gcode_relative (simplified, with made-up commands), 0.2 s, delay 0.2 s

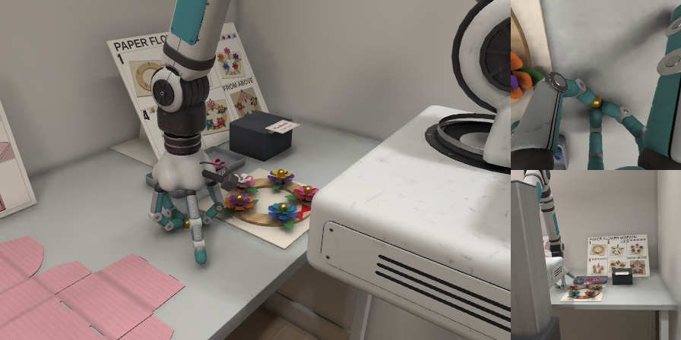R 497 42 4, 0 0 -100, 79 62 0, 16, tips 0 -16 133, 112 -36 130, 10 13 133, -10 13 133, -112 -36 129. Base. Camera 16 496 442, 53 -72 -45, -80 -60 3

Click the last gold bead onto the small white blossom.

G91 G1 X0.0 Y0.0 Z0.0 A0.0 B0.0 C0.0 S0.0
M100 (thumb) 0.0 -0.9 0.2
M100 (middle) 0.5 0.9 -0.7
M100 (ring) -0.4 0.8 -0.7
